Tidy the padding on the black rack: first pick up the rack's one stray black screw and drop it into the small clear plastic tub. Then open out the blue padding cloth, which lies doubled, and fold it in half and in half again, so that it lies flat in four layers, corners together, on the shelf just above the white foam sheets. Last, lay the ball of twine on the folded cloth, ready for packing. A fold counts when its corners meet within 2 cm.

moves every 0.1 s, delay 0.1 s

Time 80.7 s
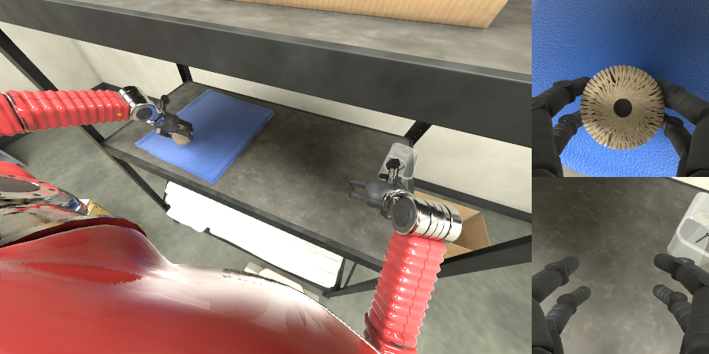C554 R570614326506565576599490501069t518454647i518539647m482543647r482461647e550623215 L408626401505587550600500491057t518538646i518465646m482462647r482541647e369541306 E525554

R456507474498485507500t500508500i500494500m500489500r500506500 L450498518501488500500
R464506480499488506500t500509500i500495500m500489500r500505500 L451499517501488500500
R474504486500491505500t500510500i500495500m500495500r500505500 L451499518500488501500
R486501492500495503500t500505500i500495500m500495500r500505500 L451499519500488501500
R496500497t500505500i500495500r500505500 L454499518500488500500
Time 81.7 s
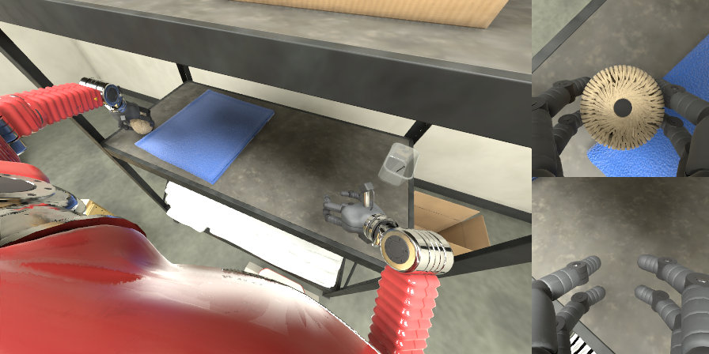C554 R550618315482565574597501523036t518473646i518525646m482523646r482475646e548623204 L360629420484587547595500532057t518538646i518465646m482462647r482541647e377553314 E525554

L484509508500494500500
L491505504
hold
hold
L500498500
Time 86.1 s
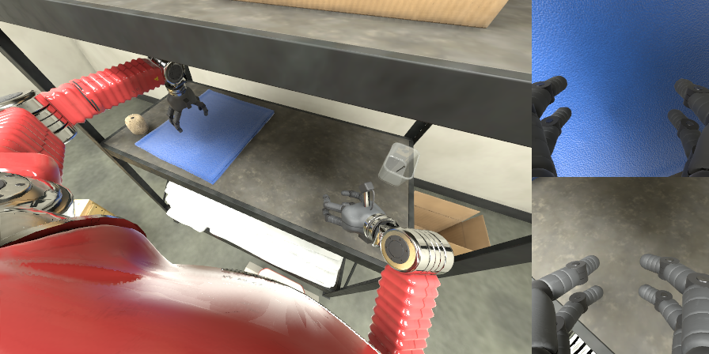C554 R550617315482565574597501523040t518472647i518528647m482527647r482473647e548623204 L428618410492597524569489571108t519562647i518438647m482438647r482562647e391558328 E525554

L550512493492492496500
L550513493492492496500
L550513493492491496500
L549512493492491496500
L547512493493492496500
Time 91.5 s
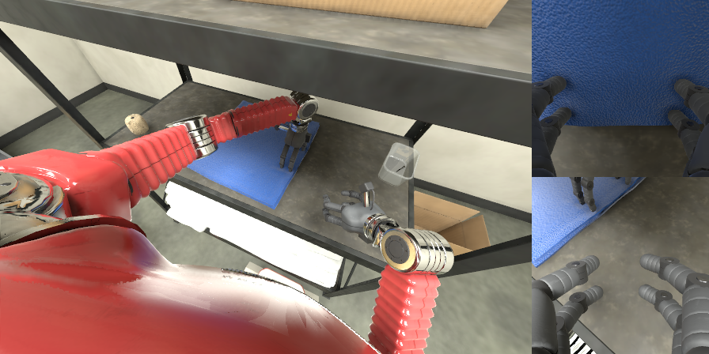C554 R550617315482565574597501523040t518472647i518528647m482527647r482473647e548623204 L529638376500600500549500587108t518562647i518437647m482438647r482562647e457577338 E525554

L506502496
hold
Li500501500
L500497499500500500500
L500487498
L500478495500501500500t500499500m500502500r500498500
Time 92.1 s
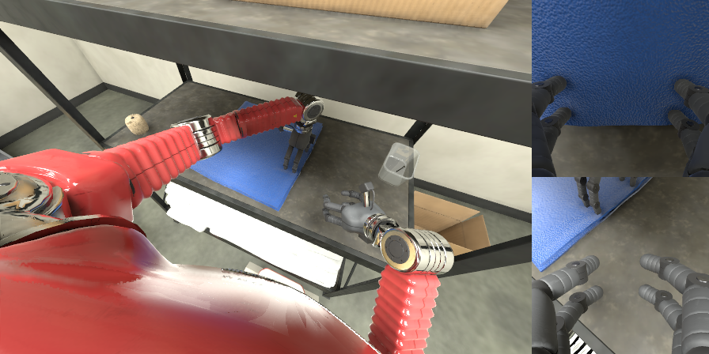C554 R550617315482565574597501523040t518472647i518528647m482527647r482473647e548623204 L530637375500600500549500587108t518562647i518438647m482438647r482562647e457576339 E525554

L496475489502506499500t500498500m500501500r500499500
L491478483503512499500t500491501i500513502m500514502r500486502
L488486479504516500500t500499500i500500499m500501500r500499500
L488492478504517500500t500498499i500502499m500503499r500497499
L488494477504518500500t500500499i500501499m500501499r500499499
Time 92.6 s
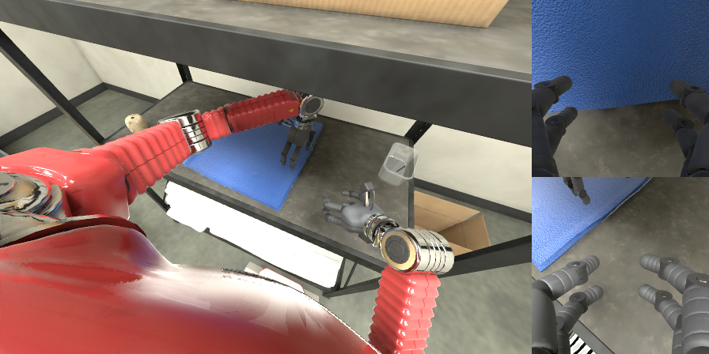C554 R551617315482565574597501523040t518472647i518528647m482527647r482473647e548623204 L527627368501600506564495577098t518557647i518443648m482445648r482555648e447575340 E525554

L487495476504519500500t500496499i500505499m500504499r500495499
L487495477504518500500t500493500m500505500r500495500
L487494478504517500500i500505500m500505500r500495500
L488494478505518500500t500493500i500506500m500505500r500494500
L488494478505518500500t500492500i500507500m500506500r500493500
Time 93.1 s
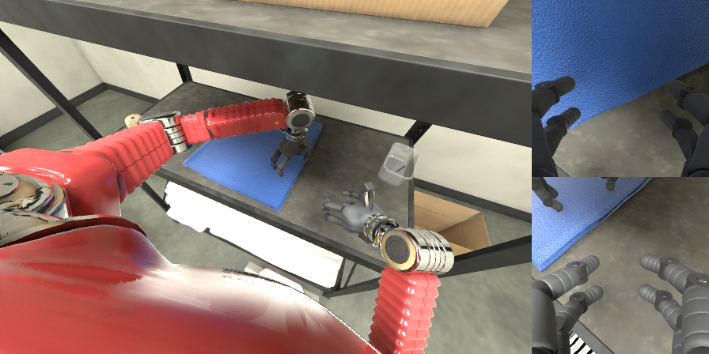C554 R550617315482565574597501523040t518472647i518528647m482527647r482473647e548623204 L520625356505599513586489550087t518551646i518448646m482449647r482550646e435575340 E525554

L487495477504518500500t500492500i500509500m500505500
L487495478504518500500t500493500i500506500m500506500r500495500
L489497479504518501500t500494500i500505500m500505500r500495500
L490499480504518501500t500494500i500505500m500506500r500495500
L492502482505517501500i500505500m500505500r500495500
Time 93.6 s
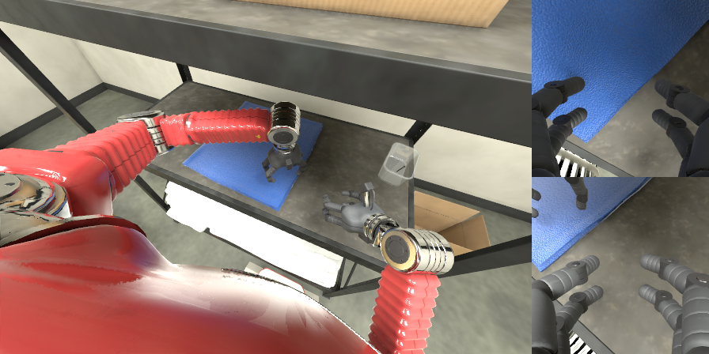C554 R550617315482565574597501523040t518472647i518528647m482527647r482473647e548623204 L514623345510598520598486517067t518540646i518457646m482457646r482542646e426574339 E525554

L492504484505517502500t500496500i500505500m500505500r500495500
L493505485505517503500t500495500i500505500m500505500r500495500
L494507485505518504500i500505500m500505500r500495500
L495508486505517504500t500496500i500505500m500505500r500495500
L494507487505517503500t500496500i500505500m500505500r500495500
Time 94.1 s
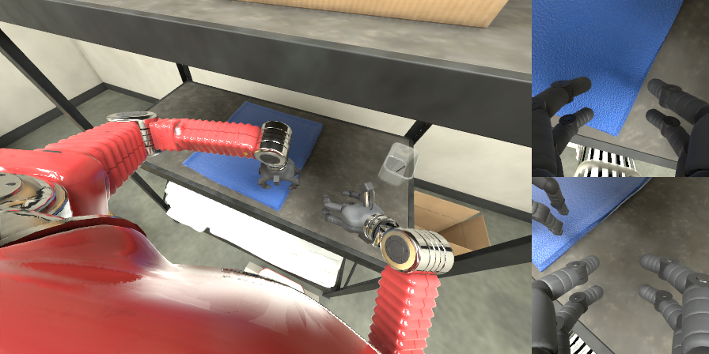C554 R550617315482565574597501523040t518472647i518528647m482527647r482473647e548623204 L510626337513596525598491484053t518533646i518464646m482464647r482535646e423574338 E525554

L494507487505517503500t500496500i500505500m500505500r500495500
L494507487505516503500t500496500i500505500m500505500r500495500
L496505489504513503500t500497500i500505500m500505500r500495500
L497503492503510502500t500493499i500510498m500510498r500490498
L498501496t500486496i500520494m500520494r500480494
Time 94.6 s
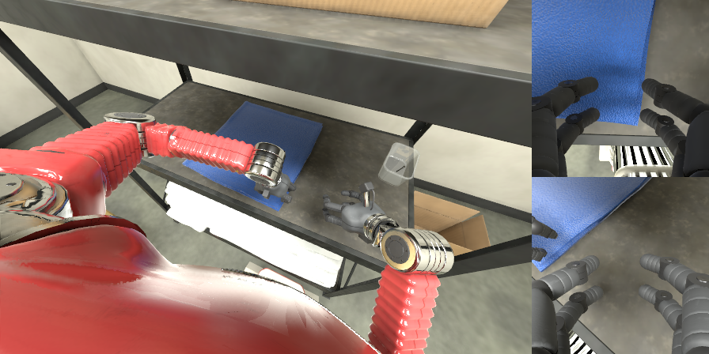C554 R550617315482565574597501523040t518472647i518528647m482527647r482473647e548623204 L508630331515594530590499457040t518528646i518471646m482471647r482529647e420574337 E525554

L499500498t500499500i500501500m500502500r500499500
L500499499500500500500t500505502i500495502m500495502r500506502
hold
L500500500t500504501
L500506500
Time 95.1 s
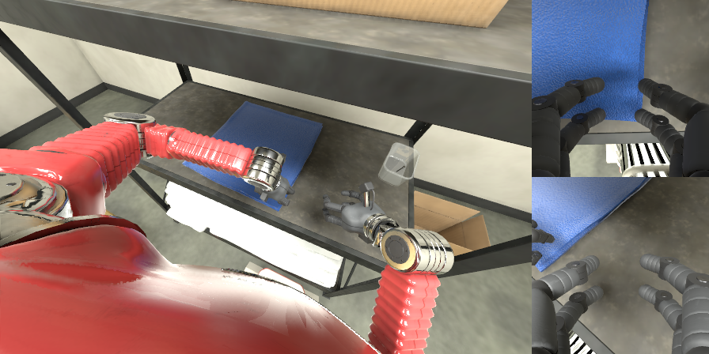C554 R550617315482565574597501523040t518472647i518528647m482527647r482473647e548623204 L508631330516594530589500454036t518527647i518474646m482474647r482526647e420574337 E525554

L501513500i500499500m500499500
L501514500
L500510499
L499504499
hold
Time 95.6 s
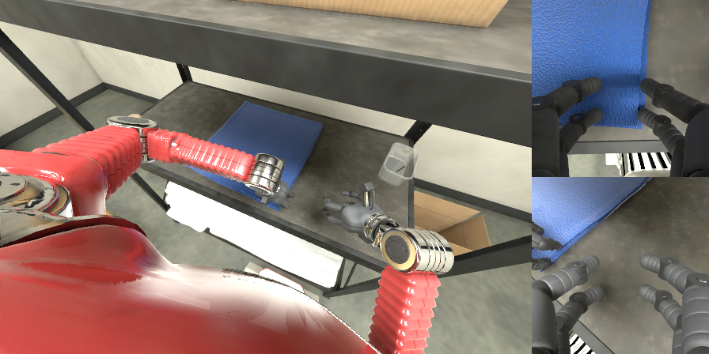C554 R550617315482565574597501523040t518472647i518528647m482527647r482473647e548623204 L508636330516594530589500454038t518527647i518473647m482473647r482527647e420576336 E525554

hold
Lt500498500i500502500m500501500r500498500
Lt500497499i500504499m500504499r500496499
Lt500491498i500513497m500512497r500487497
Lt500499500i500501500m500501500r500499500
Lt500494499i500508498m500508498r500492498
Lt500502501i500497501m500498501r500502501
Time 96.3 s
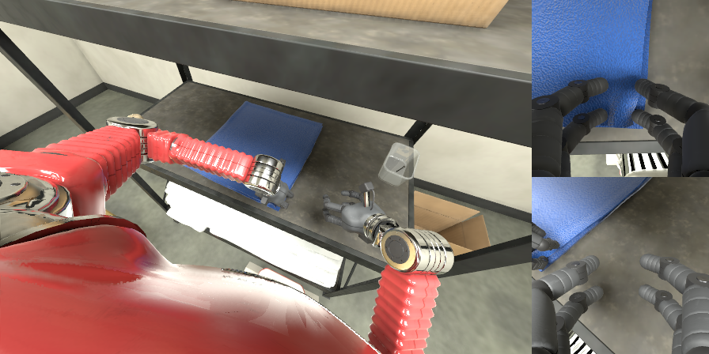C554 R550617315482565574597501523040t518472647i518528647m482527647r482473647e548623204 L508637330516594530589500454026t518522646i518480645m482479645r482521645e420576336 E525554

Lt500497500i500504500m500503500r500496500
Lt500489496i500516494m500517494r500483494
Lt500498500i500500501m500500501r500499501
Lt500499500i500502500m500502500r500498500
Lt500494499i500508498m500510497r500489497
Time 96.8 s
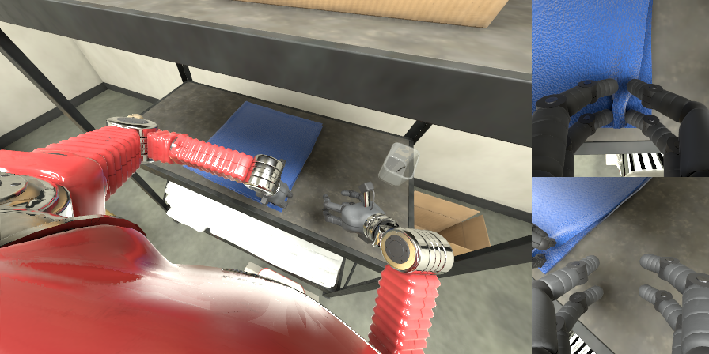C554 R550617315482565574597501523040t518472647i518528647m482527647r482473647e548623204 L508637330516594530589500454015t518517645i518486645m482484645r482515645e420576336 E525554

L500498500t500500502i500498502m500499502r500501502
L500497500t500499500i500501500m500502500r500498499
Lt500492497i500512495m500516494r500483493
L500496499t500499501i500500502m500500502r500498501
L500495499t500499502i500499503m500497502r500503502
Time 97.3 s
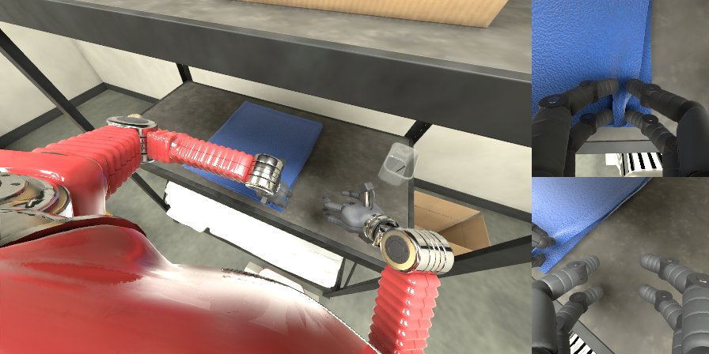C554 R550617315482565574597501523040t518472647i518528647m482527647r482473647e548623204 L508636330516594530589500454000t518509644i518495643m482489644r482510645e420576336 E525554

L500495500t500501503i500496504r500506502
L500496500t500497501i500502502
L500496500t500495500i500505500m500498500
Lt500495500i500505500
Lt500495500i500506500
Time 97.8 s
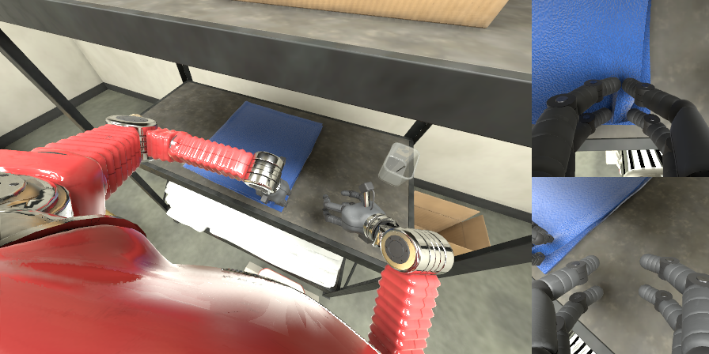C554 R550617315482565574597501523040t518472647i518528647m482527647r482473647e548623204 L508634330516594530589500454000t518508647i518493647m482483647r482516647e420575336 E525554

L500499499t500494500i500506500
Lt500494499
Lt500494497i500509496m500506498r500493498
Lt500484491i500524486m500521491r500478491
L499498500t500474483i500538473m500535481r500465480
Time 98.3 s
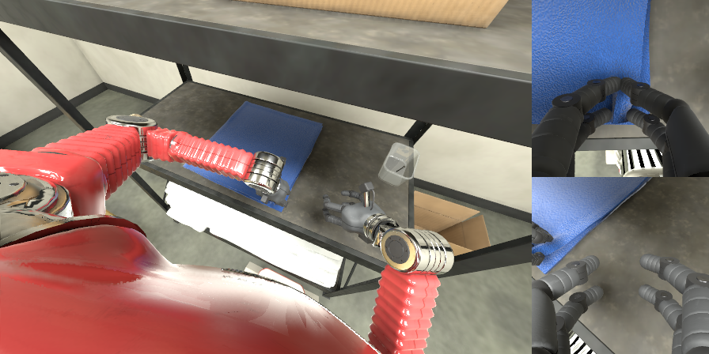C554 R550617315482565574597501523040t518472647i518528647m482527647r482473647e548623204 L508634330516594530589500454000t518505647i518495648m482488645r482510645e420575336 E525554

L497492501t500467477i500545462m500539474r500462473
L494485502i500545463m500537475
L493483502
L494485502
L497491502
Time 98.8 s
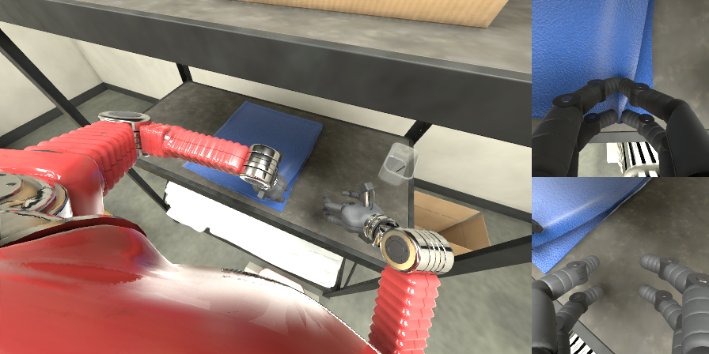C554 R550617315482565574597501523040t518472647i518528647m482527647r482473647e548623204 L505628331516594530589500454000t518504646i518495648m482491644r482508644e418572337 E525554

hold
hold
L500499499
R497499500 L498498500
R485499503498499500500 L488491505
R471501506497498499500 L478484511500501501500
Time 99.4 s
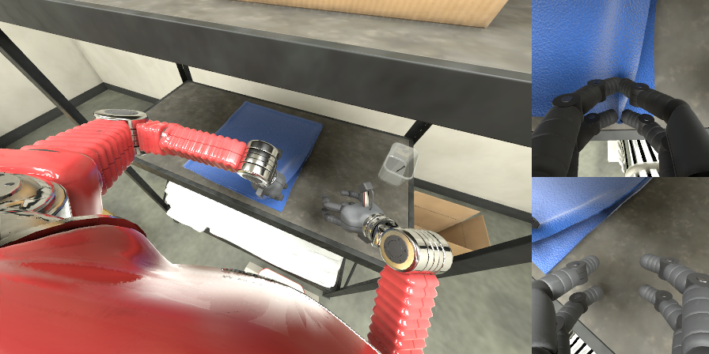C554 R548618316482566573597501524040t518472647i518528647m482527647r482473647e546623205 L503626332516594530589500454000t518504646i518495648m482491644r482508644e415570337 E525554

R461501508497498499500 L469479515
R457501509496498499500 L466477516500500501500
R456501509495498498500e492499516 L465476517501500502500
R459502509496498498500e509501518 L464479518
R465505509496498499500e513502518 L463482519501500502500
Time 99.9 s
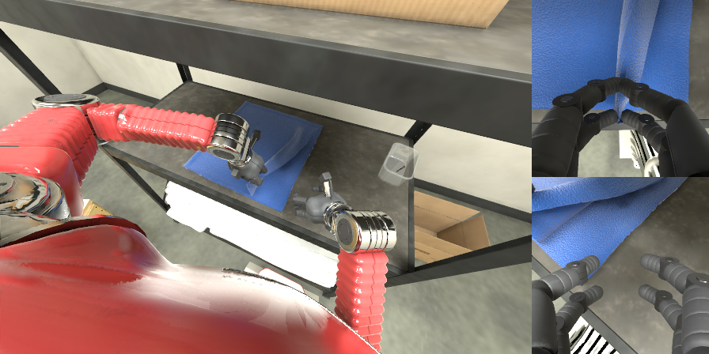C554 R526619321482572567596500527040t518472647i518528647m482527647r482473647e541622213 L486615341514594531589502454000t518504646i518495648m482491644r482508644e396557332 E525554

R472506508497498499500e512501518 L461487519501499503500
R479506507497498499500e512500516 L460491519501499503500
R485507507497499500500e506499513 L460495519502499503500
R488508507497499500500e500499510 L459497519502499503500m500536476
R487508507498499500500e504499511 L458498519502498503500
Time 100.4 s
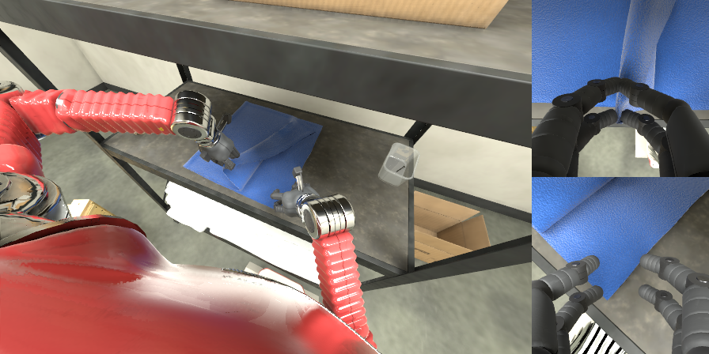C554 R515624325481576562596500529040t518472647i518528647m482527647r482473647e544622221 L464611352509594533589508455000t518504646i518495648m482491644r482508644e379546319 E525554

R488508507498499499500e510499514 L458498519502498503500
R489508507498498499500e507499513 L460498519502498503500
R491507506498499500500e504499510 L466498516502499503500
R491505504498499500500e504499509 L473498512502499502500
Re504499505 L485498506
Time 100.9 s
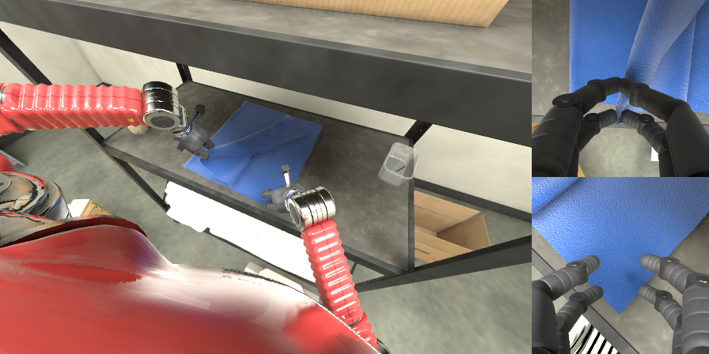C554 R509628328481579559595500531040t518472647i518528647m482527647r482473647e548622227 L445611361504593537590513458000t518504646i518495648m482491644r482508644e369539307 E525554

R499500500
hold
hold
hold
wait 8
R499507501
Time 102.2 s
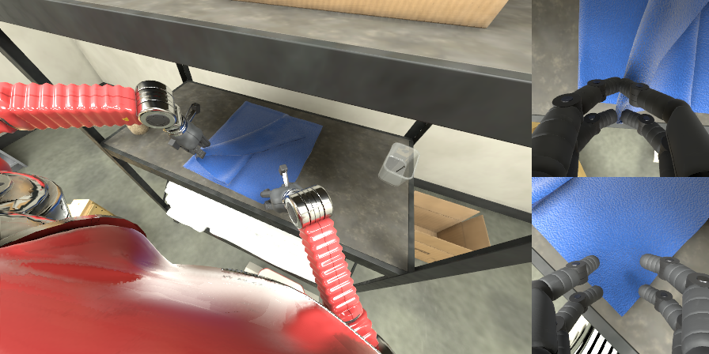C554 R509629328481579558595500531040t518472647i518528647m482527647r482473647e548622228 L444611362503593537590514458000t518504646i518495648m482491644r482508644e369538307 E525554

R498515502
R499517501
R500512500
R500506499
R500501499
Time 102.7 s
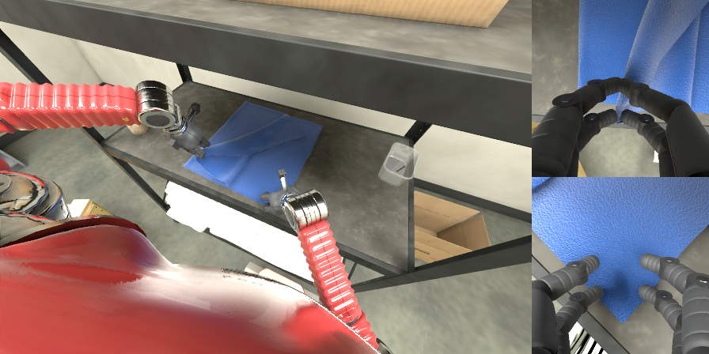C554 R509636329481579558595500531040t518472647i518528647m482527647r482473647e548622225 L444611362503593537590513458000t518504646i518495648m482491644r482508644e369538307 E525554

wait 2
Rt500505500i500496500m500496500r500504500
Rt500506500i500495500m500495500r500505500
Rt500506500i500495500m500495500r500505500
Rt500506500i500495500m500494500r500505500
Rt500506500i500495500m500494500r500505500
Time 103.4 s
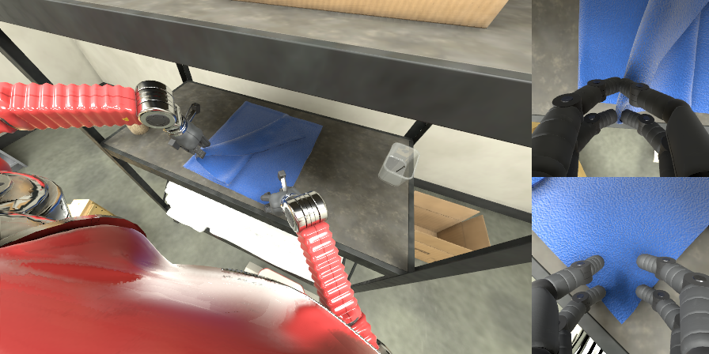C554 R509636329481579558595500531029t518478647i518523647m482523647r482477647e548622225 L444611362503593537590513458000t518504646i518495648m482491644r482508644e369538307 E525554

Rt500506500i500495500m500494500r500505500
Rt500506500i500495500m500494500r500506500
Rt500506500i500495500m500494500r500506500
Rt500506500i500495500m500494500r500506500
Rt500506500i500495500m500494500r500506500
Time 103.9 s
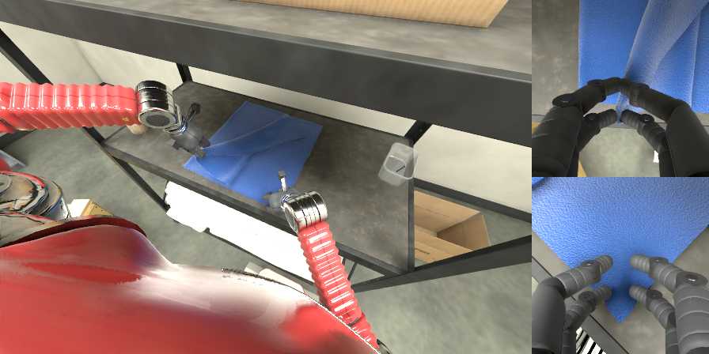C554 R509636329481579558595500531013t518487647i518516647m482516647r482484647e548622225 L444611362503593537590514458000t518504646i518495648m482491644r482508644e369538307 E525554

Rt500506500i500495500m500493500r500506500
Rt500506500i500495500m500493500r500506500
R500500500t500506499i500495500m500493499r500507499
R500501500t500506500i500495500m500492499r500507499
Ri500494500m500492499r500507499
